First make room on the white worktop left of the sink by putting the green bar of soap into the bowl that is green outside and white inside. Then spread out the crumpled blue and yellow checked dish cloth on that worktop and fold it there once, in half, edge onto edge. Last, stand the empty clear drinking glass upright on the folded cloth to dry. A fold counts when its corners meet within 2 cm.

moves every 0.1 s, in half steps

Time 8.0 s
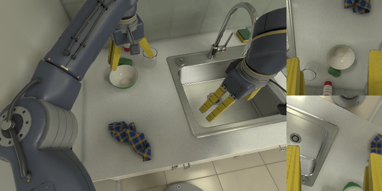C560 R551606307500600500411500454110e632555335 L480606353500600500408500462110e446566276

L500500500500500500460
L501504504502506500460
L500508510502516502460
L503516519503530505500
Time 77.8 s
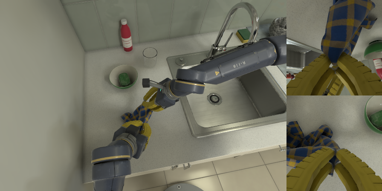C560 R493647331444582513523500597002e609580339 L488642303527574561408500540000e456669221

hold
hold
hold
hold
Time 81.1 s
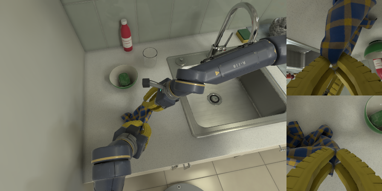C560 R493647331444582513523500597003e609580339 L488642303527574561408500540000e456669221

hold
hold
hold
hold
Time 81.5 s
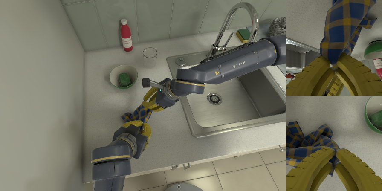C560 R493647331444582513523500597003e609580339 L488642303527574561408500540000e456669221

hold
hold
hold
hold
hold
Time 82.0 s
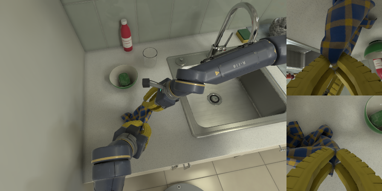C560 R493647331444582513523500597003e609580339 L488642303527574561408500540000e456669221

hold
hold
hold
hold
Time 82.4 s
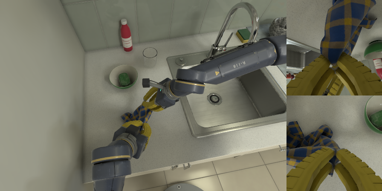C560 R493647331444582513523500597003e609580339 L488642303527574561408500540000e456669221

hold
hold
hold
hold
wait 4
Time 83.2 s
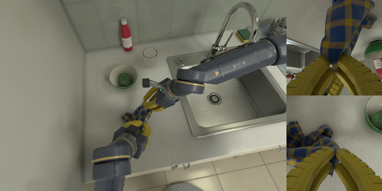C560 R493647331444582513523500597003e609580339 L488642303527574561408500540000e456669221

hold
hold
hold
hold
hold
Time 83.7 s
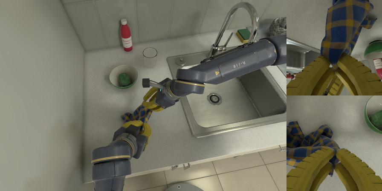C560 R493647331444582513523500597003e609580339 L488642303527574561408500540000e456669221

hold
hold
hold
hold
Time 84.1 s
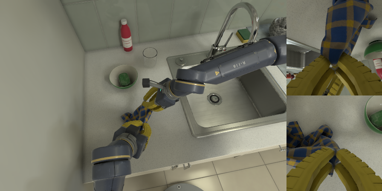C560 R493647331444582513523500597003e609580339 L488642303527574561408500540000e456669221

hold
hold
hold
hold
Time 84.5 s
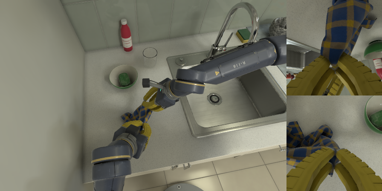C560 R493647331444582513523500597003e609580339 L488642303527574561408500540000e456669221

R505490505500504498500 L501490504505496497500e519508505
R511478510500508498500 L504478511511492496500
R518466515500512500500 L507468517517490495500
R521460520498514498500 L509462522522488491500
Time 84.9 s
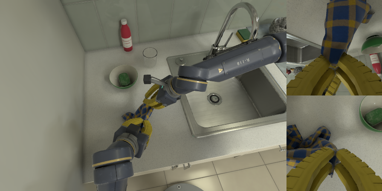C560 R495643333445582516528500596003e611577339 L489638306526569568407500536000e463672222

R525464522498514498500 L510466524520486491500e574520519
R525474522498514498500 L512478526515488494500e576518519
R528498525498514498500 L515502529
R526516527499514496500e514498500 L515526531500496500500
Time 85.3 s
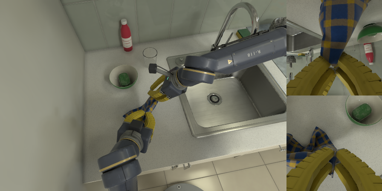C560 R500637338448583520537501593002e615573339 L491634310524560576404500529000e477675226

R526532527499512496500e510506500 L515542533493500503500
R526538529501512496500 L517550533489502504500
R526544529500510498500 L517554531489502504500
R528546529498510498500 L519556532489504502500e530506501
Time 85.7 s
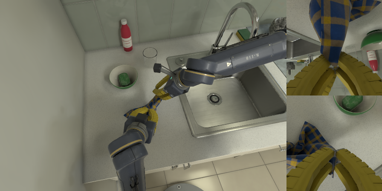C560 R506646344453585525546500589002e618576339 L494644319523565572405500530000e484676227

R528546529498510498500 L521556532489504502500e530504503
R528548529498508498500 L523554534491504505500e524502504
R528550529498506498500 L523552532491506505500e517500505
R529548533500506498500 L523552534491506505500e515498507
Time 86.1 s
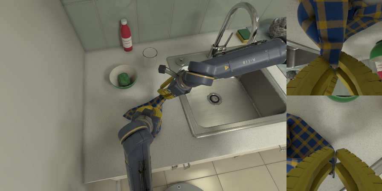C560 R512656351456586526552501586002e621583338 L499656326524571566406500534000e490677228

R527546531500506498500 L523552534491506503500e513498508
R527542531498506498500 L525550535491508503500e511496510
R527538531498506498500 L525546533493508503500
R525532531 L523540530493506503500
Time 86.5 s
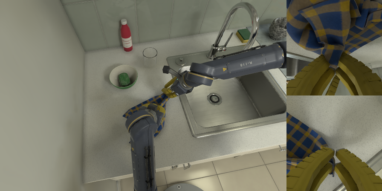C560 R517665357458587527555500584002e624588338 L504666333526575561408501538000e492676230

R521524522502504500500 L518530523495504503500
R514518514 L511522516497504504500
R507508507500502500500 L507512507
hold
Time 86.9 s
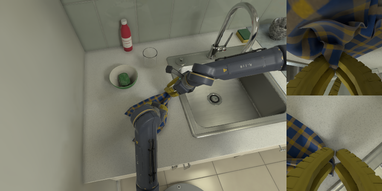C560 R521670362459587528557500582002e627590337 L507672337526578557409500542000e493675232

hold
hold
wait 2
L500500500500500500536
hold
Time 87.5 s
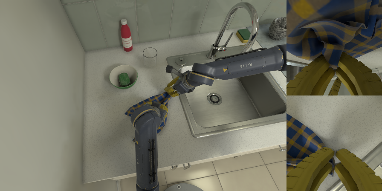C560 R521669362459587528557500582002e627590337 L507672337526577558409500542000e493675232

hold
hold
hold
hold
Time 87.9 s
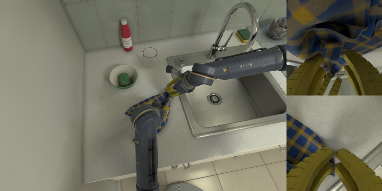C560 R521669362459587528557500582002e627590337 L507672337526578558409500542037e493675232

hold
hold
L498492500
L496482499498500500500
L492470501498502500500
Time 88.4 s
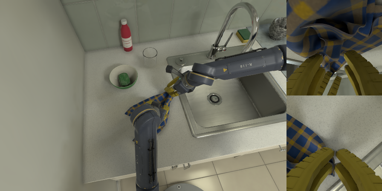C560 R521669362459587528557500582002e627590337 L507671337526578557409500542037e492675233

L488458500498504500500
L478454498496506501500e481480531
L464456496495510503500e470476533
L448468497493514503500
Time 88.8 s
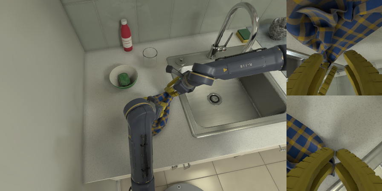C560 R521669362459587528557500582002e627590337 L502661337528579554411500546037e488671239

L432482497491516505500
L421496497491518505500
L417510496491520505500e430474506
L419520497491518505500e445480501
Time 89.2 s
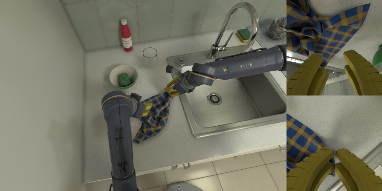C560 R521669362459587528557500582002e627590337 L488659336531583546417500556037e472665242

L426528496493516505500e456484497
L438528496495514505500e466488496
L454524498495510503500
L474516500498506502500
